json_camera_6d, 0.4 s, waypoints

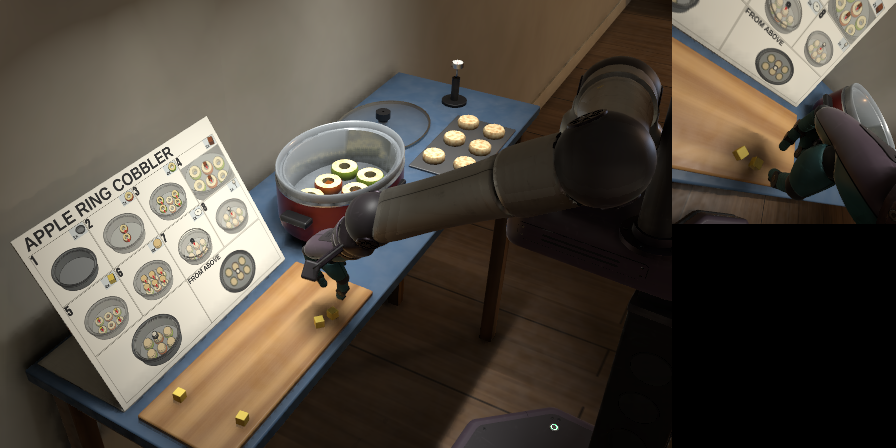R -8 103 1234, 14 72 68, -68 -43 60, 15, tips 15 26 124, 15 68 126, 6 43 74, -10 40 66, -22 39 59. Base. Camera 890, -2 -81 -59
{"arm": {"position": [-0.008, 0.103, 1.234], "rotation": [-0.718, 0.548, -0.429, -0.681, -0.426, 0.596], "gripper": 0.015, "thumb": [0.015, 0.026, 0.124], "index": [0.015, 0.068, 0.126], "middle": [0.006, 0.043, 0.074], "ring": [-0.010, 0.040, 0.066], "little": [-0.022, 0.039, 0.059]}, "base": [0.000, 0.000, 0.000]}

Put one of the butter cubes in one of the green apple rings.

{"arm": {"position": [-0.006, 0.142, 1.259], "rotation": [-0.726, 0.541, -0.425, -0.672, -0.428, 0.604], "gripper": 0.014, "thumb": [0.015, 0.026, 0.124], "index": [0.015, 0.068, 0.126], "middle": [0.006, 0.044, 0.075], "ring": [-0.010, 0.040, 0.066], "little": [-0.021, 0.039, 0.059]}, "base": [0.000, 0.000, 0.000]}
